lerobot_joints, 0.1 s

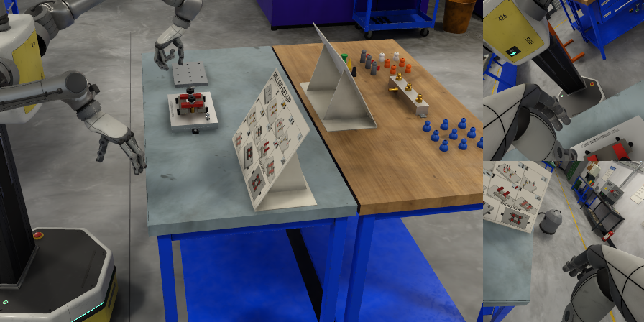R joints 20 106 -11 116 -101 67 -126, 502 -448 212, 0 1 -100, 94 -34 0, 104, tips 9 -10 133, 25 112 135, 6 113 135, -11 113 131. L joints 99 59 -79 100 134 -95 -100, 565 185 222, 18 5 -98, 94 30 19, 37, tips 14 -24 134, 26 -77 136, 7 -77 135, -11 -44 71. Torso joints 694. Base. Camera 843 -1717 1035, -1 84 -54, 100 2 0
{"right_j1.pos": 20.3, "right_j2.pos": 105.9, "right_j3.pos": -10.9, "right_j4.pos": 116.0, "right_j5.pos": -100.5, "right_j6.pos": 66.9, "right_j7.pos": -126.2, "right_grip.pos": 100, "right_thumb_x.pos": 8.8, "right_thumb_y.pos": -9.9, "right_thumb_z.pos": 133.1, "right_index_x.pos": 24.9, "right_index_y.pos": 112.3, "right_index_z.pos": 134.9, "right_middle_x.pos": 6.5, "right_middle_y.pos": 112.7, "right_middle_z.pos": 135.3, "right_ring_x.pos": -11.4, "right_ring_y.pos": 113.1, "right_ring_z.pos": 131.3, "left_j1.pos": 98.6, "left_j2.pos": 59.0, "left_j3.pos": -79.4, "left_j4.pos": 100.1, "left_j5.pos": 133.6, "left_j6.pos": -94.6, "left_j7.pos": -100.3, "left_grip.pos": 36, "left_thumb_x.pos": 14.2, "left_thumb_y.pos": -24.1, "left_thumb_z.pos": 134.5, "left_index_x.pos": 25.7, "left_index_y.pos": -77.3, "left_index_z.pos": 135.6, "left_middle_x.pos": 6.8, "left_middle_y.pos": -77.4, "left_middle_z.pos": 135.5, "left_ring_x.pos": -10.6, "left_ring_y.pos": -43.6, "left_ring_z.pos": 71.1, "t1.pos": 694.5, "forward.pos": 0.0, "left.pos": 0.0, "turn_left.pos": 0.0}

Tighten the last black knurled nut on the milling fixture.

{"done": true}
